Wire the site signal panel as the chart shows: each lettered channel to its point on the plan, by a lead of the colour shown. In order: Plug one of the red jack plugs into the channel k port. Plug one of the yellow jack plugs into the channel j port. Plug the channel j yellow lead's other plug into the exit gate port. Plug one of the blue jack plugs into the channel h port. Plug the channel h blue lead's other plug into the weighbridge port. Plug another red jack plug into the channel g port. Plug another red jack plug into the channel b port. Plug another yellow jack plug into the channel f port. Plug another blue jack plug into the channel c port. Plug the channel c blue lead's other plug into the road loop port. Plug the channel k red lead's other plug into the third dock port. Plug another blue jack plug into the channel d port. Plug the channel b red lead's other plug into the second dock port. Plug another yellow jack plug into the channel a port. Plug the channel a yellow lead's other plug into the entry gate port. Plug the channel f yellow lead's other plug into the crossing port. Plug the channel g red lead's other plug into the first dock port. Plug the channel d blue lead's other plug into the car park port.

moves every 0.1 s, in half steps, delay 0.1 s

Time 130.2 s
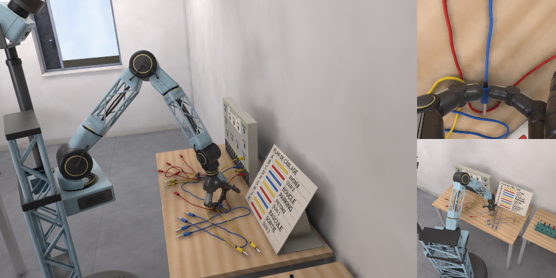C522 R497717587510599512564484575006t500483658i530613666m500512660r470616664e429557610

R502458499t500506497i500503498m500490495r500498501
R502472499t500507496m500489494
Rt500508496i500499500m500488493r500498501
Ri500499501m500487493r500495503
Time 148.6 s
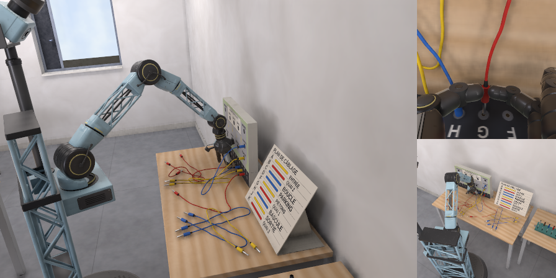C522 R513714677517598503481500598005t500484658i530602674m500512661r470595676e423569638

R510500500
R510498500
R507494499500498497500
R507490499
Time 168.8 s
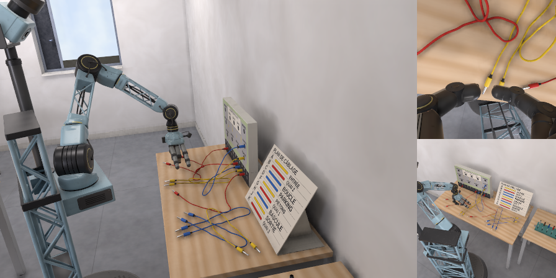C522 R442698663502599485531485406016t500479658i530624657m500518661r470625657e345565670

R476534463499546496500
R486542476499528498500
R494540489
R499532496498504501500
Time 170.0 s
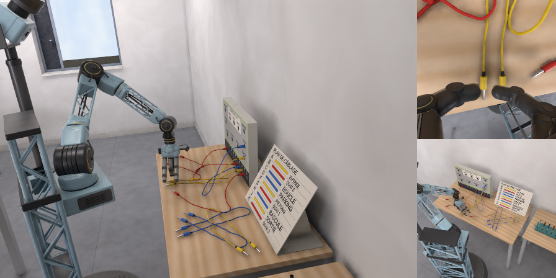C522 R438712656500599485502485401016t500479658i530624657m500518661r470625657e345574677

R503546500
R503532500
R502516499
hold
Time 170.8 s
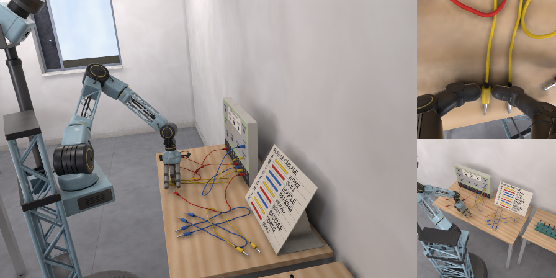C522 R438721656501599484505484401014t500480658i530624657m500517660r470625657e350578680

Rt500504500m500495500
Rt500499500m500500501
Rt500501499i500498502m500496498r500498502
R500498500i500497503r500495504
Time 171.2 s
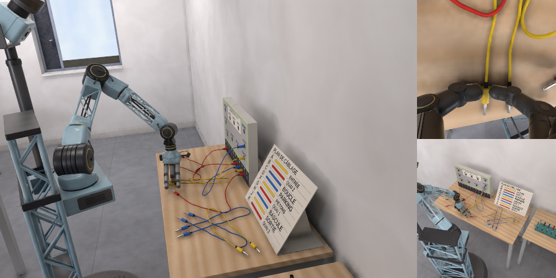C522 R438721656501599484505484401008t500482658i530624657m500514660r470625657e350578680

R501492502t500503499i500496504m500495498r500494505
R501484502i500495504r500494505
R500470500i500495504m500496498
R500460500t500503499i500496503m500495498r500497502e479480489
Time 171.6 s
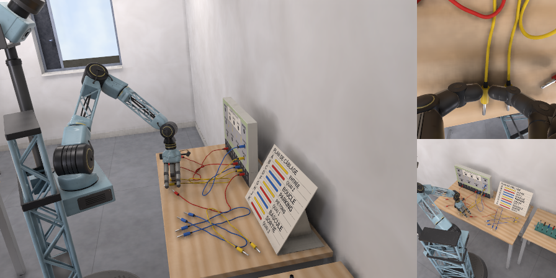C522 R438718656501599484505484401007t500482658i530619661m500512660r470618662e349577679

R500454497e479480486
R500458497r500499501
R500474497t500504499i500499501
R502490499
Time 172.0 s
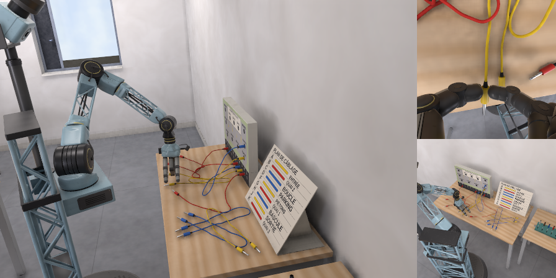C522 R438710656501599485505485401006t500482658i530617663m500512660r470616663e345573676

hold
hold
hold
R505496506500490500500
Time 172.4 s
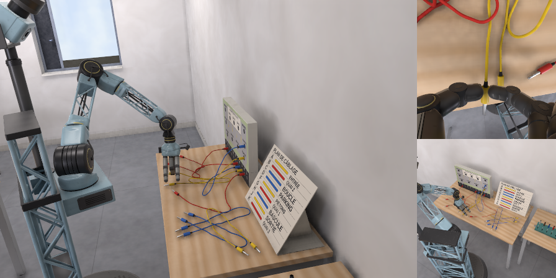C522 R438709656501599484505484401006t500483658i530616664m500512660r470616664e345572676

R510492513501478502500
R522486521502460503500
R531480527502442503500
R539478533502428503500e533466474
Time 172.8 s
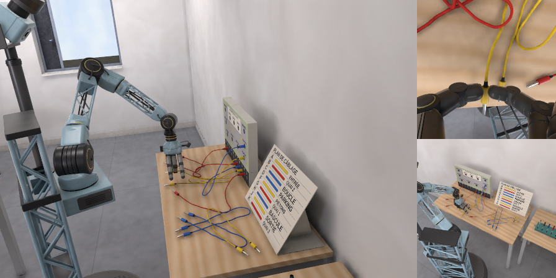C522 R441707659502599486525485404006t500483658i530616664m500512660r470616664e347570674

R544476537502420506500e540466474
R546478535501418507500e548466470
R547478534501416507500e550466466
R549478533501416504500e551470468
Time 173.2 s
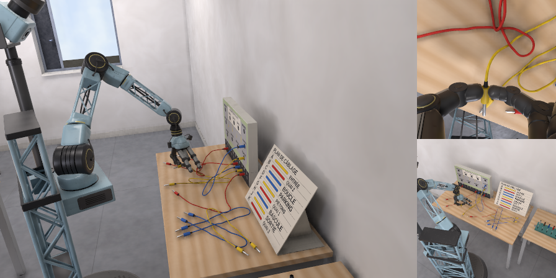C522 R450703666505599488574488433006t500483658i530616664m500512660r470616664e355563668

R554480534499418506500e553476471
R560482531498418504500e560482473
R563486529498416504500e564488475
R565490528498416504500
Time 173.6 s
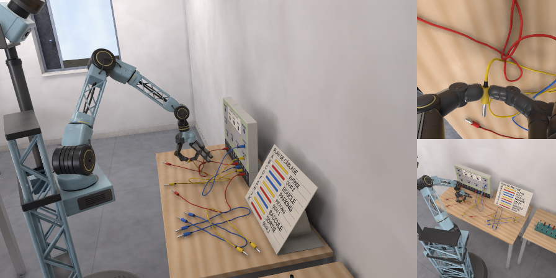C522 R462699673508599491599491487006t500483658i530616664m500512660r470616664e366558662

R567496527495418504500t500504498i500499501m500494497r500499500
R569504523494418502500i500498501m500493496r500498501
R569510520496416501500t500505497i500497502m500492496r500498502
R570516518497416500500i500497502m500491495r500497502e569512481
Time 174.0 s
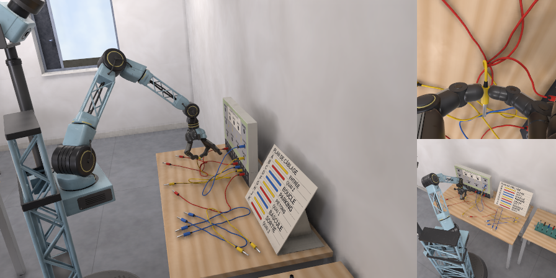C522 R476699678510599492589495546006t500483658i530615665m500512660r470615665e380558658

R570522518497418500500t500506497i500497502m500490495
R567528521496418498500
R566530519495416497500t500507496i500497502m500489494r500497502
R565534518496416495500i500497502m500488493r500497502
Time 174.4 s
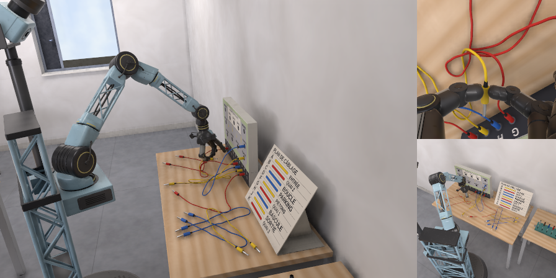C522 R490704682513599496548498588005t500483658i530612667m500512660r470611667e395562654

R563536519496420495500t500508496i500496502m500487493r500496503
R559534517499430496500e567526478
R554530516499442496500t500509495i500497502m500486492r500497502
R545522515500462497500
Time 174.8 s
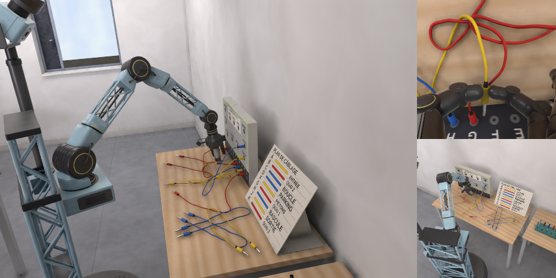C522 R503711686516599501495500600005t500483658i530607669m500512661r470608670e410567650

R537516512502478499500t500510495i500497502m500484491r500497502
R526510507t500510494i500496502m500483490r500496502
R517506502
R507504502t500511493i500496502m500482489r500496502
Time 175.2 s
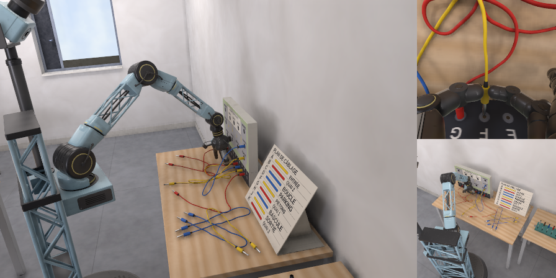C522 R510714688516599503481500598005t500484658i530604671m500512661r470604672e417572647

hold
Rt500512493i500497502m500480488r500497502
Ri500497502m500480487r500497502
Rt500513492i500496502m500479487r500496502
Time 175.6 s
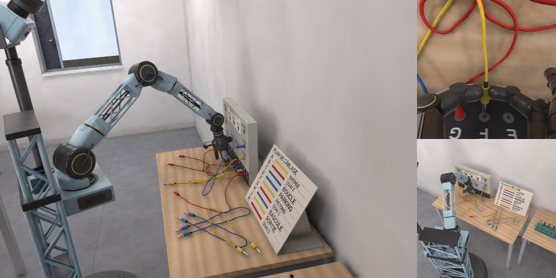C522 R510714688517599503481500598005t500484658i530601673m500512661r470601674e418572648

R504500502
R507502502499498498500t500514492i500497502m500478486r500497501
R510502503
R511502501i500497501r500498501
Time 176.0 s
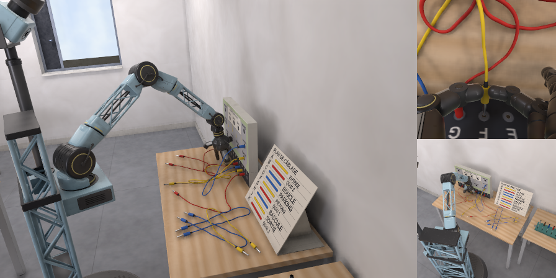C522 R511714688517598503481501598005t500484658i530597675m500512661r470596676e418573648

R513500500
R513502500
R511498501502498499500
R511494501
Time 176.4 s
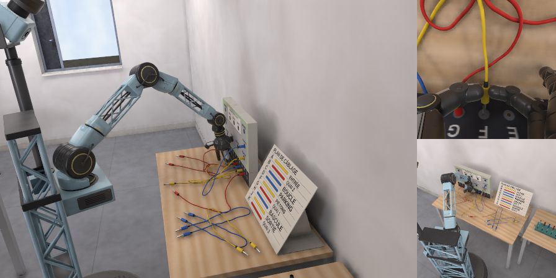C522 R513714689517598503481501598005t500484658i530594676m500512661r470595676e419574648

R508490501500496497500
R507490502500496497500
R507490502502494496500
R510490503503494495500
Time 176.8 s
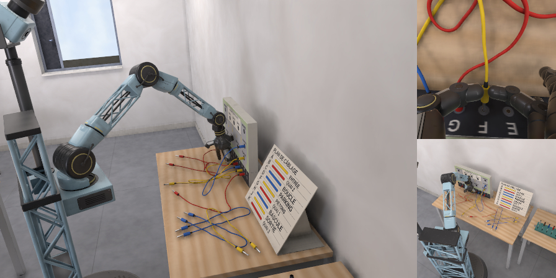C522 R514713689519598503480501598005t500484659i530594676m500512661r470595676e419573648

R510492503502494493500
R511496501502492493500
R511498501501492494500
R511498501502494496500
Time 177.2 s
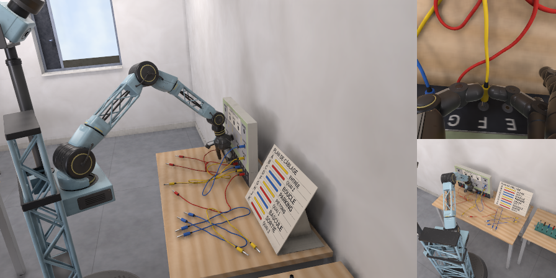C522 R515712689522597505475500597005t500484659i530594676m500512661r470595676e419572647

R511500504502496496500
hold
R504500502
hold
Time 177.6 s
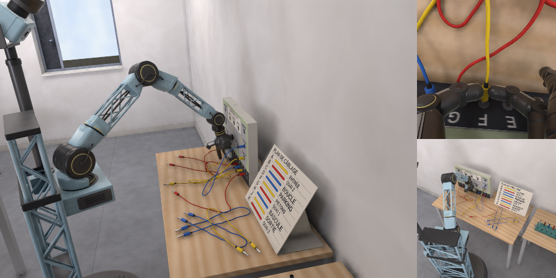C522 R516712689524597506474501597005t500484659i530594676m500512661r470595676e419572646

Rt500511493m500483489
Rt500504498m500494497
R501498502500500500500t500499500m500500501
Rm500501500
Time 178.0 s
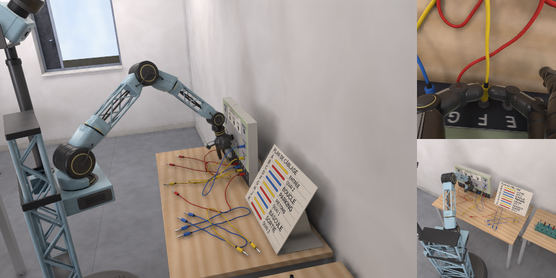C522 R516712689524597506474501597006t500483659i530594676m500512661r470595676e419572646

Rt500499500m500501500
R499500498497498500500t500499500m500501500
R493500498t500497500m500503500
R488502497496500498500
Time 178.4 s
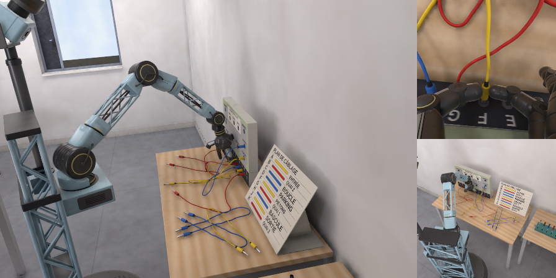C522 R516711689524597505473502596008t500482659i530594676m500514662r470595676e418572647

R483502495493500495500t500504499i500530481m500496499r500530481
R485506497492500493500t500507499m500493499
R489510499492500496500
R495510497492500496500t500501499m500498499
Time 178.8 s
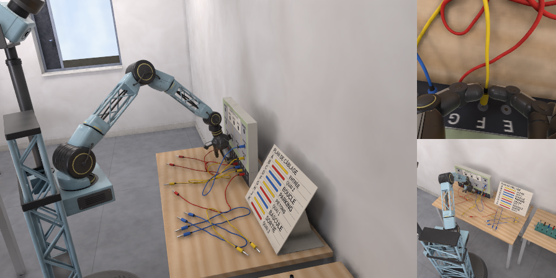C522 R513712688527596501474506596004t500484659i530620661m500511661r470620661e414571650

R500508497492498496500t500505496i500500501m500491495r500499500
R500504500t500510493i500493506m500484490r500493506
R506502501t500513492m500479487r500492506
R513500500i500490508m500481488r500492506
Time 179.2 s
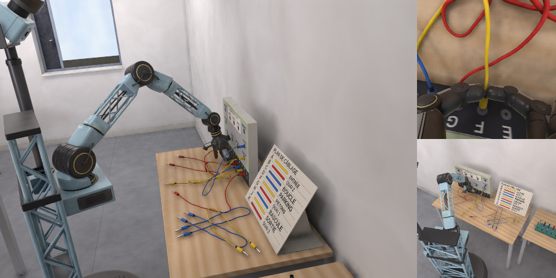C522 R513713688528596497473511596000t500486657i530619662m500508659r470620661e412573653

R521502504i500494504r500492506
R529500505t500509495i500497502m500485491r500492505
R536500507t500507497m500488494r500492505
R541498506i500505497r500492505
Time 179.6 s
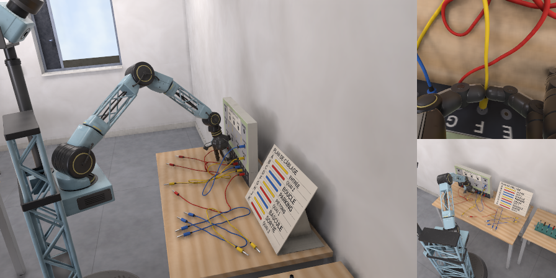C522 R514713689528596497473511596000t500486657i530607671m500508659r470610668e413574654

R534500504
R531500504t500504498i500505496m500492496r500502499
R528500503t500499500i500507495m500500499r500513491
Rt500496501i500509493m500506501r500518487
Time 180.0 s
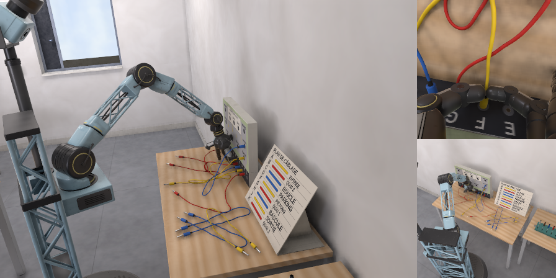C522 R516713689528596497473511596000t500487656i530611668m500509659r470606671e415576654

Rt500495502i500511491m500507502r500516488
Rt500495503i500508493m500507502r500509493
R527498505t500494504i500506495m500503501r500504497
R517498502t500493505
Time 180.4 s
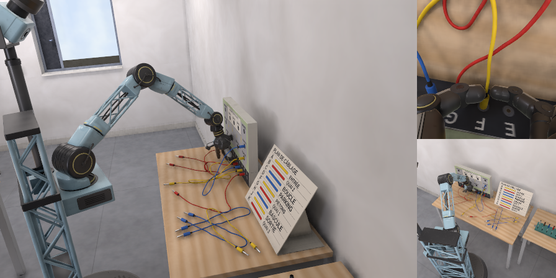C522 R516714689528596496474512596006t500486654i530623659m500516660r470624658e414576654

R507498499t500492506m500499500
R506498498t500492506
R508500497t500492506
Rt500492506
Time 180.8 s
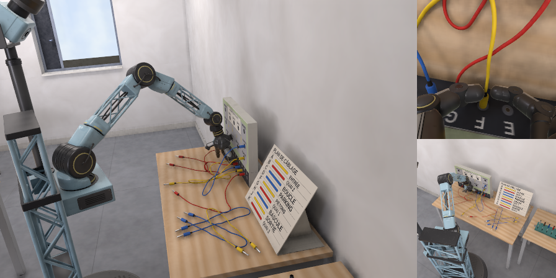C522 R516713689529596497473511596009t500484657i530625657m500516660r470625657e414575654

R506504498
Rt500492503m500501500
R505502496t500490502m500503500
R501498494
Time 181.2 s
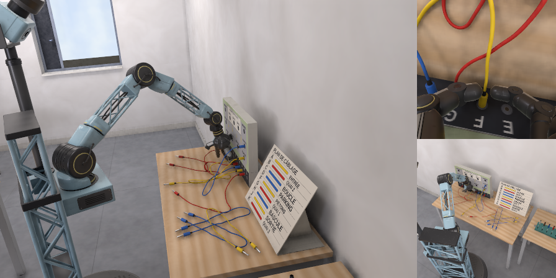C522 R516713690529596496474512596012t500481659i530625657m500516660r470625657e413575654

R495486491503500500500e492486493
R484472490503504500500t500495501
R464454483501516502500t500502498
R449442471502530503500t500505497
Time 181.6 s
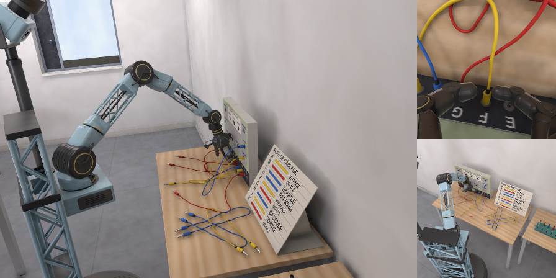C522 R514709688529596497476511596022t500473661i530625657m500518660r470625657e411573654

R437440453502546503500t500506498
R432438439504558505500
R428438434504568505500
R431438432504572505500e428460498
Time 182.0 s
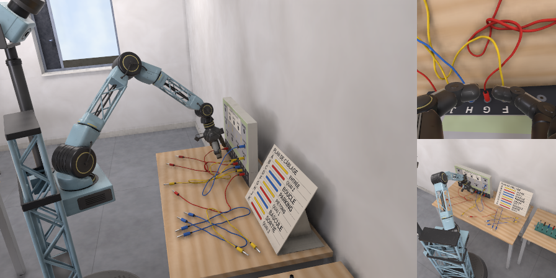C522 R501697678525596491509507599017t500478658i530625657m500519660r470625657e399562652

R433440428502574503500
R432444426502576503500
R434448419505580503500
R439454416505582503500
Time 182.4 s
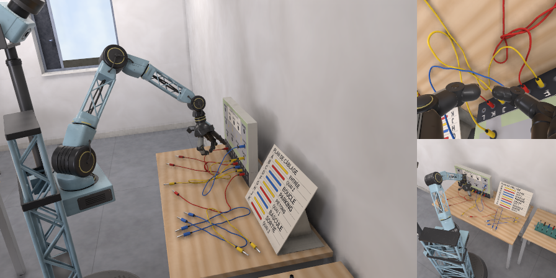C522 R487685663517597484558504582016t500479658i530625657m500519660r470625657e385553650

R442462410504586502500e456476489
R444468409504588499500e458480492
R447474407504588499500e464482490
R455480403506588498500e473486488
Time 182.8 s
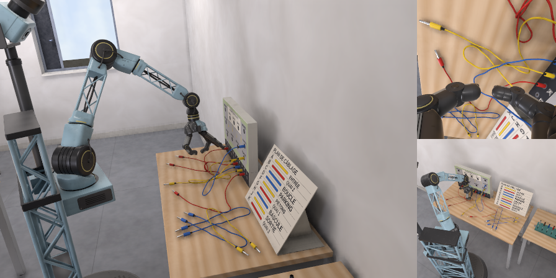C522 R474678645507598482594500534016t500479658i530625657m500519660r470625657e375547646

R466492405506588498500e485494497
R474502409505588496500
R483514407502588496500
R489522405501588494500
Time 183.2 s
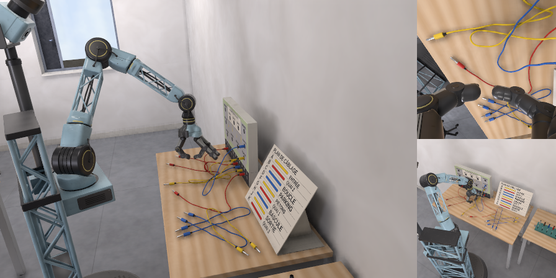C522 R467677626499599485596497473016t500479658i530625657m500519660r470625657e371544645

R494528405501588494500
R500532409501588492500e539536530
R504538408498588491500e548544536
R505540409498586491500e556548535
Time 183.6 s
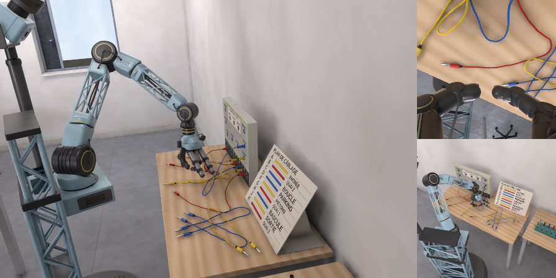C522 R466683607496599489561494421016t500479658i530625657m500519660r470625657e378549649

R505538409495586491500
R504538411495586491500
R505538415494586492500
R506538417492586493500e573568524
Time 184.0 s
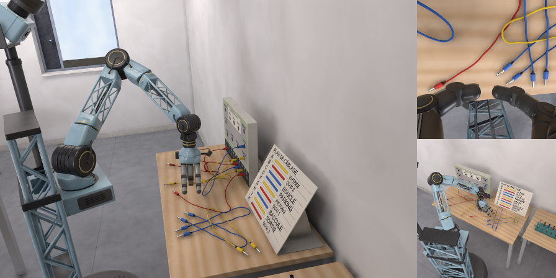C522 R467691589494599489503489401016t500479658i530625657m500519660r470625657e390559655

R505538422492580493500e571572523
R504540431493570495500e569568517
R502548448495552497500e562560507
R501554466496536498500
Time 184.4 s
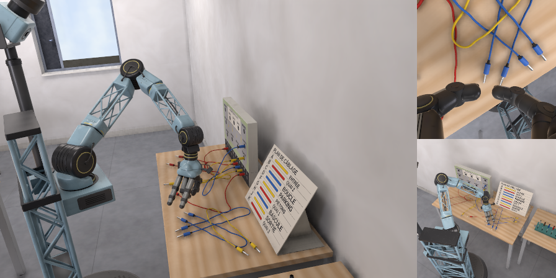C522 R467699574492599489450486415016t500479658i530625657m500519660r470625657e405573658

R499548486497518500500
R499534496
R500518500
hold
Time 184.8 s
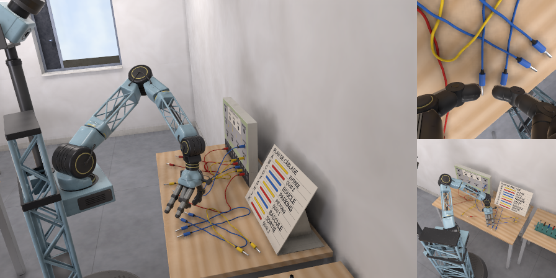C522 R467708571490599488440485421016t500479658i530625657m500519660r470625657e413581659

hold
R500516500500498500500
R500534500
R502548499499496498500
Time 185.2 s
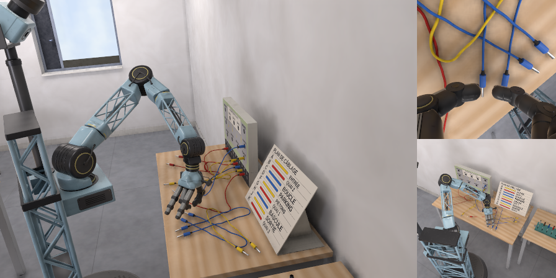C522 R467710571490599488441485421016t500479658i530625657m500519660r470625657e414581658

R505550496499496498500e524528501
R500542497500496500500e522526503
R500532500
R499516498
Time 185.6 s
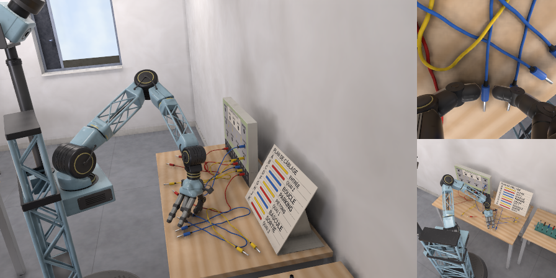C522 R468719570490599487443484419016t500479658i530625657m500519660r470625657e419587659

hold
hold
Rm500498500
Rt500503500m500495500
hold
